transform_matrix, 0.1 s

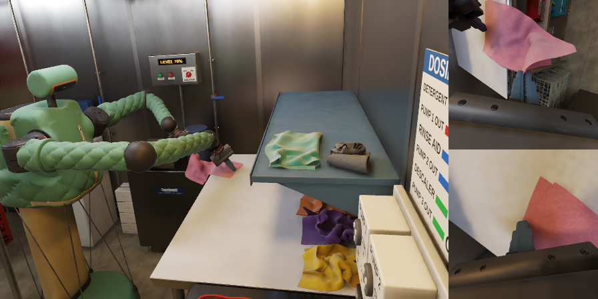R 812 300 917, 48 26 -84, -74 -39 -55, 0. L 567 390 961, 68 -12 -73, -72 12 -69, 2. Base. Camera 1305 -1334 1646, -29 89 -34, 96 28 -8
right matrix: 0.470 -0.741 0.481 0.812 -0.883 -0.391 0.259 0.300 -0.004 -0.546 -0.838 0.917; gripper: 0.000
left matrix: -0.167 -0.716 0.677 0.567 -0.986 0.120 -0.117 0.390 0.003 -0.687 -0.726 0.961; gripper: 0.002
base: 0.000 0.000 0.000

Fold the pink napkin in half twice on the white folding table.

right matrix: 0.469 -0.742 0.479 0.812 -0.883 -0.392 0.258 0.299 -0.003 -0.544 -0.839 0.915
left matrix: -0.168 -0.703 0.691 0.570 -0.986 0.118 -0.119 0.390 0.003 -0.701 -0.713 0.932; gripper: 0.000
